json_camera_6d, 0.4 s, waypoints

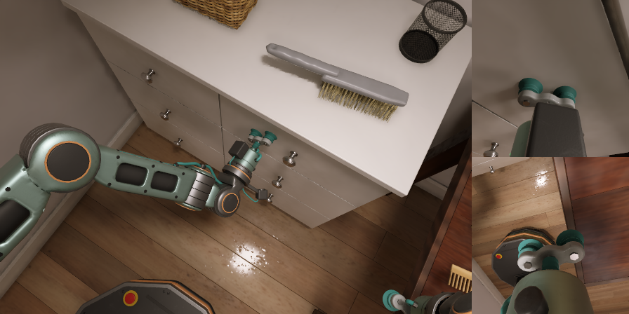R 280 250 525, -1 32 95, 84 51 -17, 40. L 68 -58 760, 54 -80 28, 65 18 -74, 40. Camera 1381, 1 -32 -95
{"right": {"position": [0.280, 0.250, 0.525], "rotation": [0.535, -0.798, 0.275, 0.845, 0.509, -0.166], "gripper": 0.040}, "left": {"position": [0.068, -0.058, 0.760], "rotation": [-0.538, -0.577, -0.614, 0.649, 0.182, -0.739], "gripper": 0.040}}

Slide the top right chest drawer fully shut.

{"right": {"position": [0.280, 0.250, 0.525], "rotation": [0.536, -0.798, 0.275, 0.844, 0.509, -0.166], "gripper": 0.040}, "left": {"position": [0.073, -0.062, 0.761], "rotation": [-0.539, -0.576, -0.615, 0.649, 0.181, -0.739], "gripper": 0.040}}
